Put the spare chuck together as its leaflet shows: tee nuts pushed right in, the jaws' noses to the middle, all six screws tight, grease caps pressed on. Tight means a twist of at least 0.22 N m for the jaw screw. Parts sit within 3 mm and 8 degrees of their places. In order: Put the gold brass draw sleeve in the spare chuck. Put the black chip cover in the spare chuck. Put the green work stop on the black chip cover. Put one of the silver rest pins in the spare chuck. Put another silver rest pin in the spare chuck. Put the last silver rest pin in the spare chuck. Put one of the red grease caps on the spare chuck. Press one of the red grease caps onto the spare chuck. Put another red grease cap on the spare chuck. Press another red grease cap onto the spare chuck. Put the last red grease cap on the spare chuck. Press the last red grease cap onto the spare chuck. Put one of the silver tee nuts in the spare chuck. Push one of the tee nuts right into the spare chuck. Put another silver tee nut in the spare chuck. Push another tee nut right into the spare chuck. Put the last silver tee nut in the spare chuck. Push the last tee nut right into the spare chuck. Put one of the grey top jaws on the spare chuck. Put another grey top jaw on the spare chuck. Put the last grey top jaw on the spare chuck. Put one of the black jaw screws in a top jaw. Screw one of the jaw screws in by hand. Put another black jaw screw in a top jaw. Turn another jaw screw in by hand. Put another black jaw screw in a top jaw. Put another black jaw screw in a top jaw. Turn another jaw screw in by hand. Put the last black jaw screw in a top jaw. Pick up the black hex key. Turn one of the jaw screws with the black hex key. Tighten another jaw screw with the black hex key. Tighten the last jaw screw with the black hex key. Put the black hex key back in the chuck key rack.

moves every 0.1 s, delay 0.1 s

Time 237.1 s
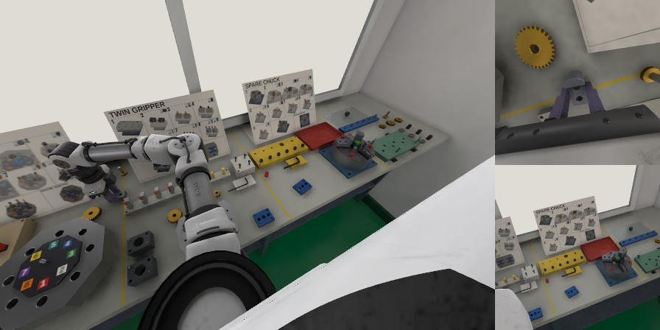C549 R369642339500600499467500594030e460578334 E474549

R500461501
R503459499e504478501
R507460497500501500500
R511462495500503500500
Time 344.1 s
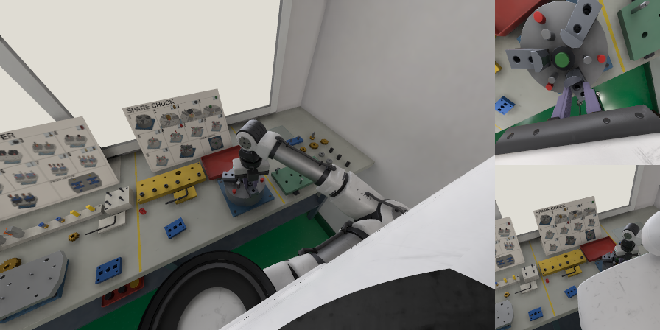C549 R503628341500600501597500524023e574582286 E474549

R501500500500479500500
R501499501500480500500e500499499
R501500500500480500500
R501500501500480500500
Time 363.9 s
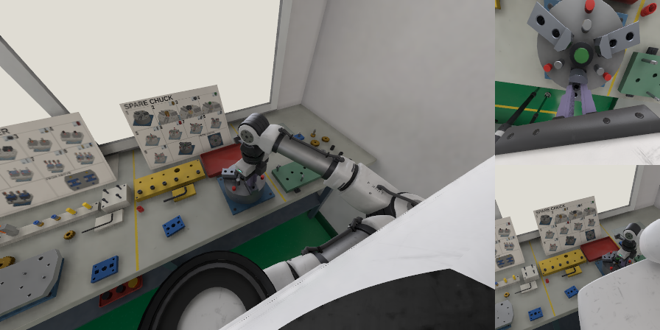C549 R503622341499600501568500574013e574577285 E474549

R499500500500516500500
R499500499500520500500
R499500499500520500500
R499500499500520500500
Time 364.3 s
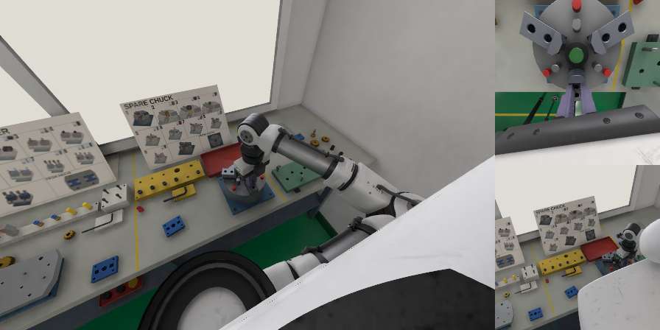C549 R503622341499600501582500557013e574577285 E474549

R499500500500520500500
R498500500500520500500
R498500500499520500500
R499500499500520500500
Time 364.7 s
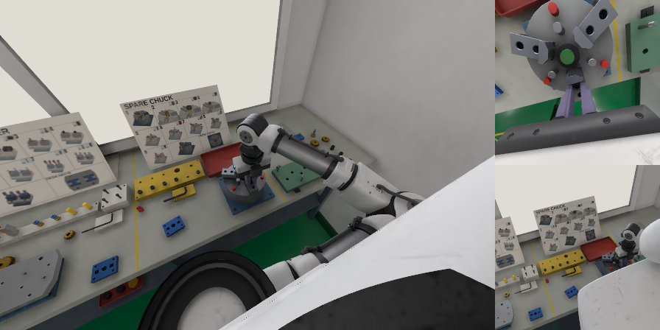C549 R503622341499600501595500531013e574577286 E474549

R499500499500519500500
R499500499500512500500
hold
R500500500
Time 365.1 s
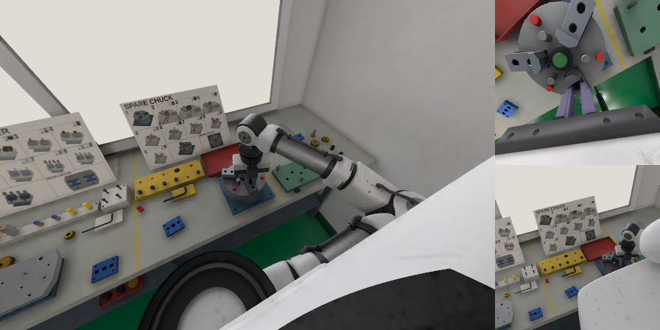C549 R502622340500600501600500509013e574577286 E474549

hold
R500500500500500500515
R500500500500500500508
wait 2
R500500500500499500500
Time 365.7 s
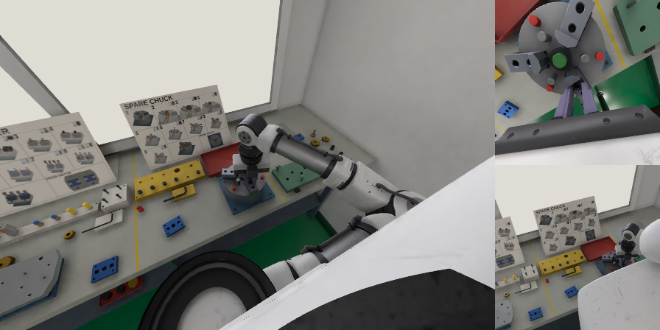C549 R503622340500600501600500510021e574577286 E474549

R500500500500492500500
R501500500500484500500
R501500500500480500500
R502500501500480500500
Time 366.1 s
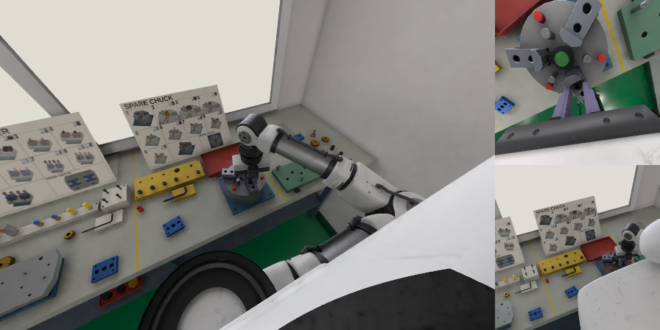C549 R503622340500600501597500525021e574578286 E474549

R501500501500480500500
R501500501500480500500
R501500500500480500500e500499500
R501500500500480500500
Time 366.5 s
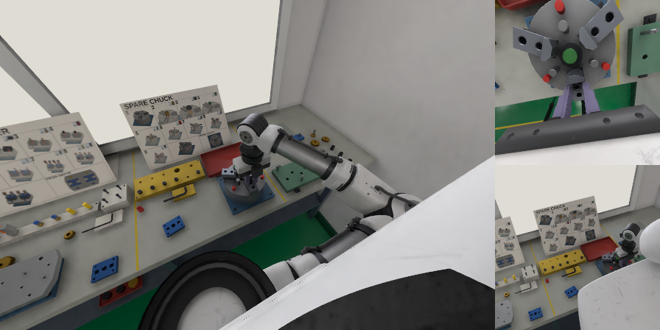C549 R503622341499600501586500552021e574578286 E474549

R501500501500480500500e501485498
R501499501500481500500e501480497
R501500500500488500500
hold
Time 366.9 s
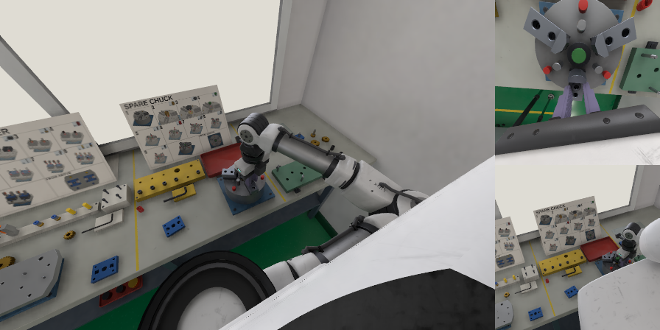C549 R503622341499600501568500573021e575574285 E474549

hold
R500500500500500500479
hold
hold
hold
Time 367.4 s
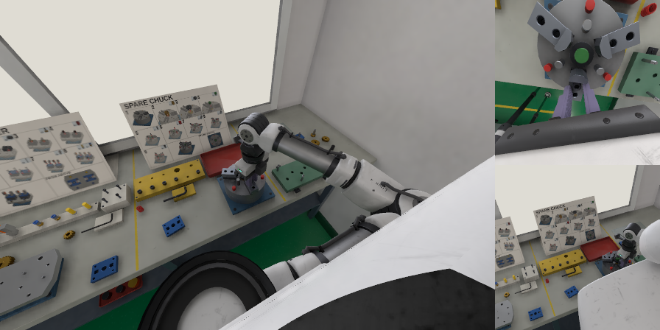C549 R503622341499600500567500574021e575574285 E474549

hold
hold
R500500500500502500500
R500500500500508500500
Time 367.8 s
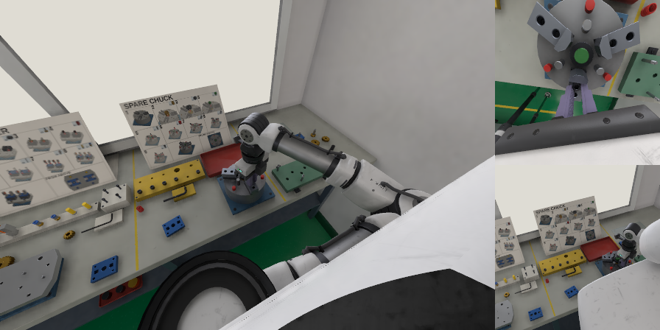C549 R503622341499600500568500574015e575574285 E474549

R500500499500516500500
R499500499500520500500
R499500499500520500500e500494500
R499500499500520500500
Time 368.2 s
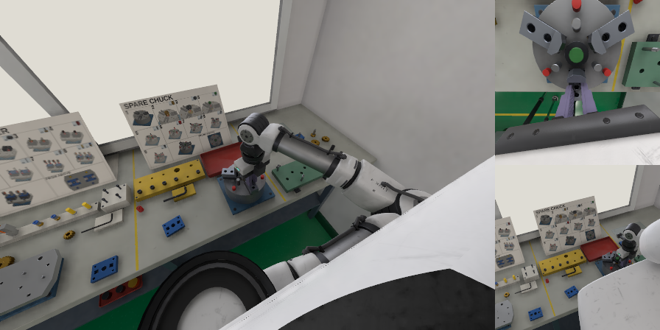C549 R503622341499600501582500557015e575573285 E474549

R499500499500520500500
R499500499500520500500
R498500500499520500500
R498500500500520500500e499495501
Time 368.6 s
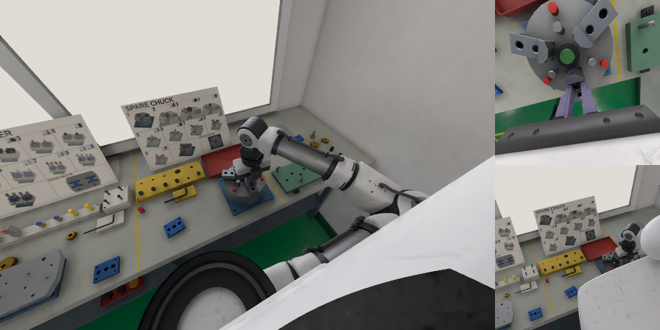C549 R503625340500600501595500531015e575574285 E474549

R499500500500519500515
R499500500500512500506
hold
hold
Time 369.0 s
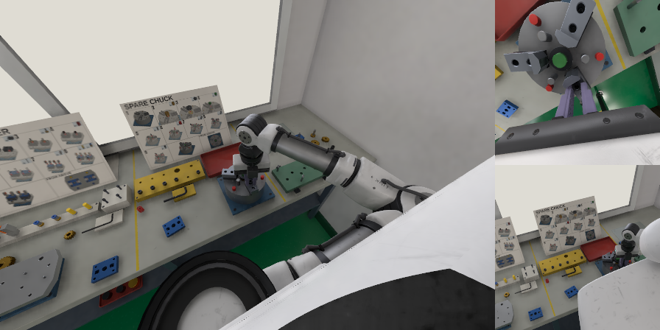C549 R502623340500600501600500509025e574571285 E474549

hold
hold
R500500500500499500500
R501500500500492500500
R501500500500484500500
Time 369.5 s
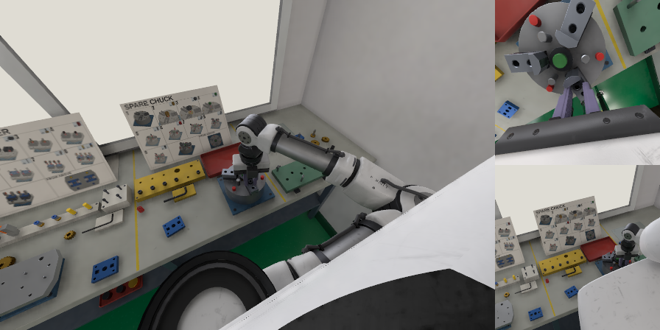C549 R502623340500600501599500511021e574571285 E474549

R501500500500480500500
R501500500500480500500
R501500500500480500500e501501499
R501500500500480500500
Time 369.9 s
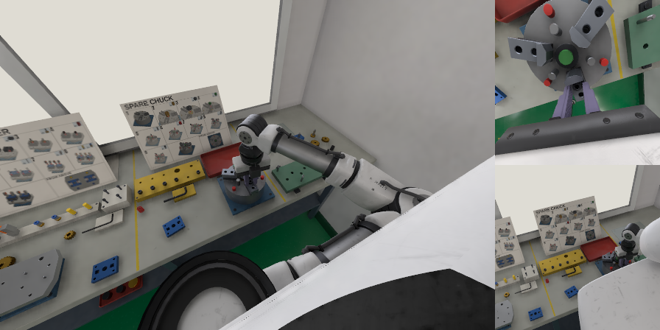C549 R503623340499600501592500538021e575573285 E474549

R501500500500480500500
R501501501500480500500
R501500502500480500500
R501500501500481500500
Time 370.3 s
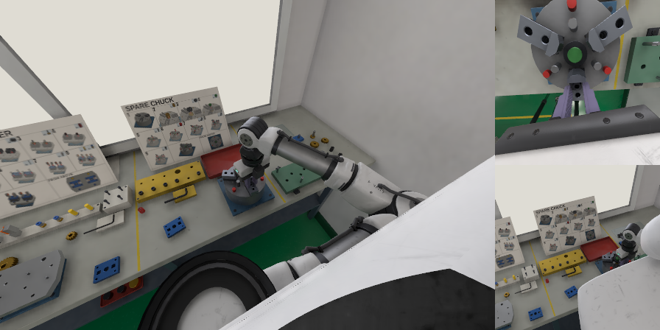C549 R503625341499600501577500564021e575576285 E474549

R501499500500488500500
hold
R500500500
R500500500500500500479
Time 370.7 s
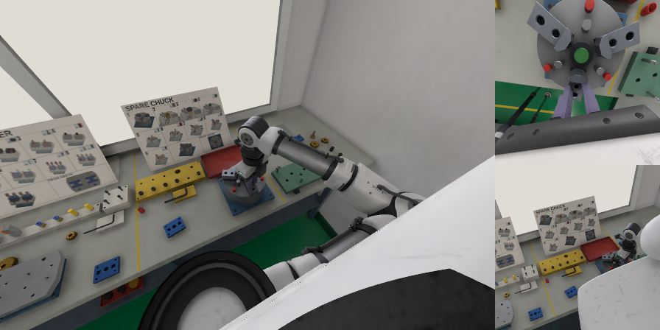C549 R503625341499600500567500574021e575577285 E474549

hold
R500500500
hold
R500500500500502500500
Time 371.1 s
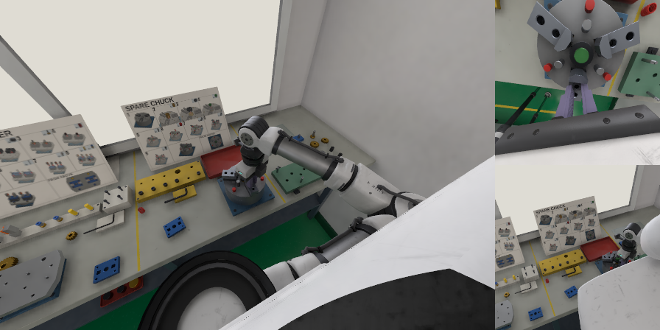C549 R503625341499600500567500574015e575577285 E474549

R500500500500508500500
R499500499500516500500e500495499
R499500499500520500500
R499500499500520500500
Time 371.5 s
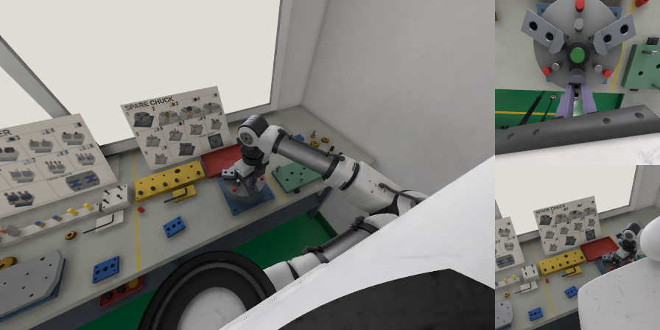C549 R503622341499600501580500560015e575573285 E474549

R499500500500520500500
R499500499500520500500
R499500500500520500500
R499500500500520500500e500495500
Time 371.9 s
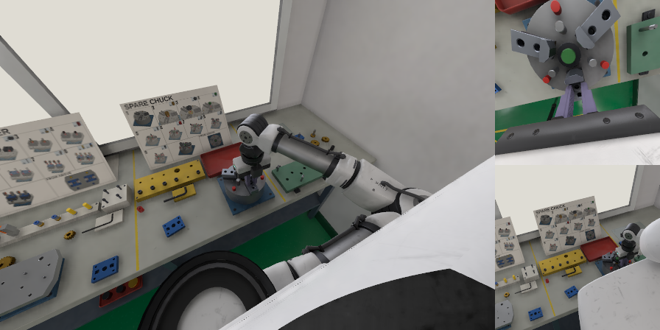C549 R503623340499600501594500535015e575573285 E474549

R498500500500520500500
R499500500500519500514
R499500500500512500506
hold
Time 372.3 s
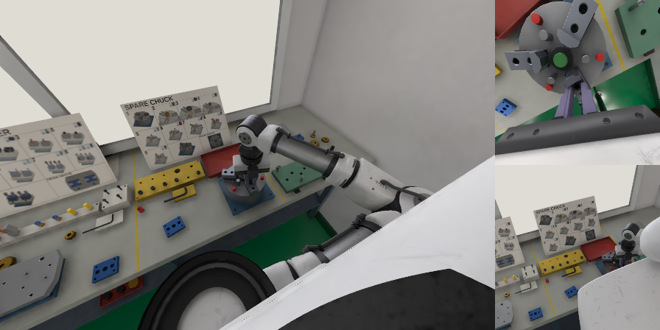C549 R503623341500600501600500510015e574572285 E474549

hold
hold
hold
R500501500500499500500
R501500500500492500500
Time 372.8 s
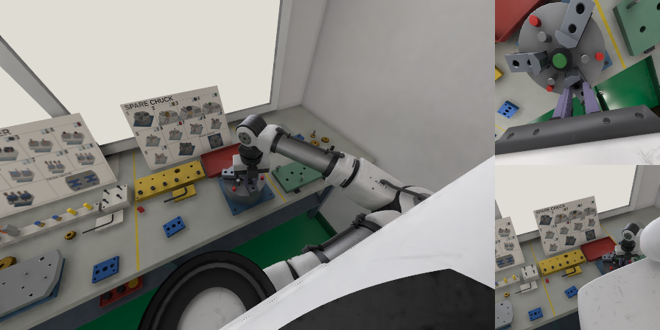C549 R503623341500600501599500510021e574572285 E474549

R501500500500484500500
R501500500500481500500
R501500500500480500500e500501499
R501500500500480500500
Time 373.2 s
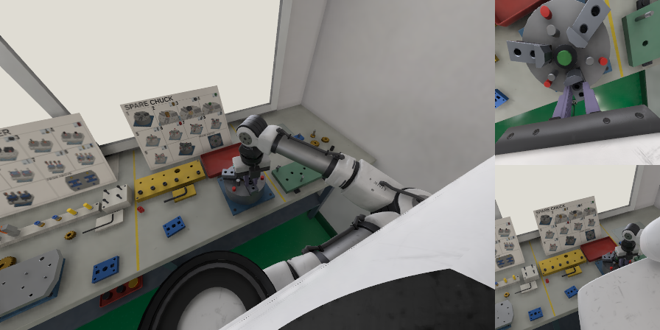C549 R503623341500600501594500535021e574572285 E474549

R501499500500480500500
R501499500500480500500
R501500501500479500500e500501500
R501500501500479500500
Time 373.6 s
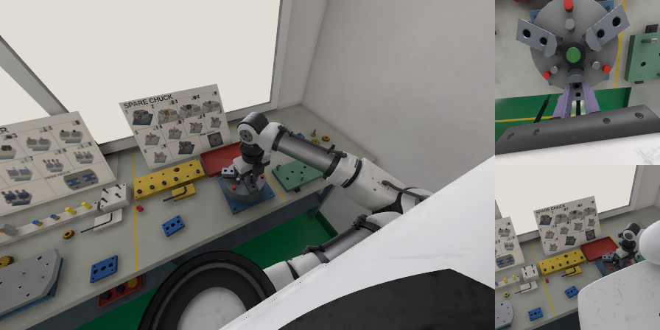C549 R503621341499600501579500561021e575572285 E474549

R501500501500481500500
R500500500500489500500
R500500500500496500500
hold
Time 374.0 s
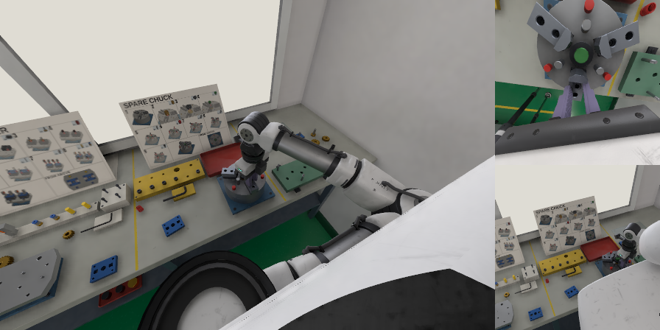C549 R503621341499600501567500574021e575573285 E474549

R500500500500500500479
hold
hold
hold
